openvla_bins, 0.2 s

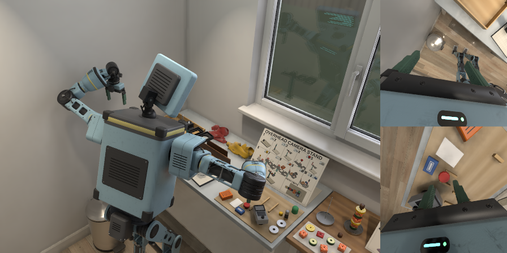R 313 381 1738, 1 84 54, 8 -54 84, 45. L -455 -163 2000, -1 83 56, 88 27 -39, 110. Base. Camera 1370, 0 -83 -55

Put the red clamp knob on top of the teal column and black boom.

129 133 130 128 128 128 104 128 128 128 128 128 128 255 128 128 128
